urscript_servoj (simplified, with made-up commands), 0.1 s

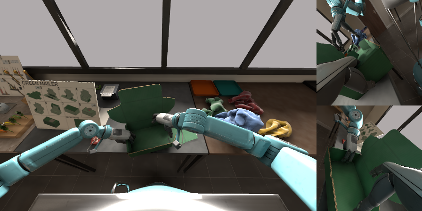R joints 44 32 -66 124 30 -67 29, 385 -18 975, 10 7 -99, 65 75 11, 96, tips 15 -13 123, 21 105 124, 4 106 126. L joints 21 52 -47 108 79 -47 -48, 354 167 872, 3 -12 -99, -24 96 -12, 4, tips 15 -40 123, 21 -59 124, 4 -59 125. Torso joints 399. Base. Head 0 49. Camera 118 0 1453, 66 0 -75, 0 -100 0
right: servoj([0.7611, 0.5644, -1.1496, 2.1572, 0.5172, -1.1763, 0.5000])
right: rq_move(0)
right: set_thumb([0.015, -0.013, 0.123])
right: set_index([0.021, 0.105, 0.124])
right: set_middle([0.004, 0.106, 0.126])
left: servoj([0.3745, 0.9034, -0.8221, 1.8843, 1.3797, -0.8275, -0.8331])
left: rq_move(245)
left: set_thumb([0.015, -0.040, 0.123])
left: set_index([0.021, -0.059, 0.124])
left: set_middle([0.004, -0.059, 0.125])
set_torso([0.399])
set_base([0.000, 0.000, 0.0000])
set_head([0.0015, 0.8503])

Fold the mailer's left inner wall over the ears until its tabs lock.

right: servoj([0.7437, 0.5596, -1.1326, 2.1573, 0.4429, -1.2580, 0.6329])
right: set_thumb([0.015, -0.012, 0.123])
right: set_index([0.021, 0.106, 0.124])
left: servoj([0.3741, 0.9028, -0.8223, 1.8833, 1.3797, -0.8268, -0.8336])
left: rq_move(255)
left: set_thumb([0.018, -0.060, 0.115])
left: set_index([0.020, -0.048, 0.120])
left: set_middle([0.005, -0.053, 0.122])
set_head([0.0043, 0.8491])
